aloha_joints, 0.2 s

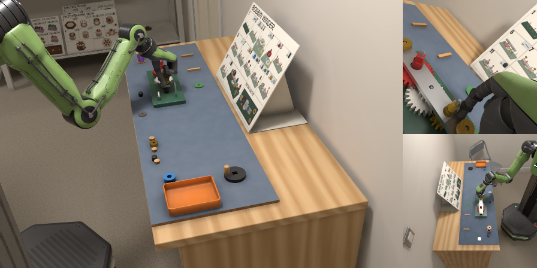R joints 18 8 112 -95 12, 540 -216 76, -1 -1 -100, 98 -21 -1, 7, tips 0 31 125, 30 61 126, 7 45 69, -10 41 62. Torso joints 700. Base. Camera -373 -1304 780, 58 60 -55, 68 -73 -6
[0.312, 0.142, 1.962, -1.651, 0.212, 0.08, 0.000, 0.031, 0.125, 0.030, 0.061, 0.126, 0.007, 0.045, 0.069, -0.010, 0.041, 0.062, 0.700, 0.000, 0.000, 0.000]

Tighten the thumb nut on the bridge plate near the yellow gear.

[0.312, 0.143, 1.962, -1.651, 0.212, 0.00, 0.007, 0.040, 0.124, 0.025, 0.051, 0.123, 0.007, 0.045, 0.069, -0.010, 0.041, 0.062, 0.700, 0.000, 0.000, 0.000]
